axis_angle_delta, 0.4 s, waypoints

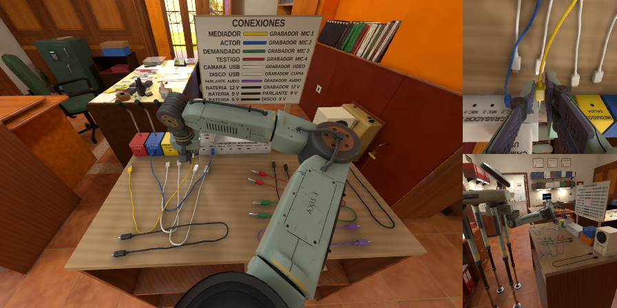R 707 146 82, 34 2 -94, -4 100 1, 14. Base. Head 0 41. Camera 240 0 506, 75 0 -66, 0 -100 0

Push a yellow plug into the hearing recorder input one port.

position: 2.0 -2.5 -2.7; rotation: -0.14 -0.40 -0.91 1.0; gripper: 0.9
base: 0.0 0.0 0.0
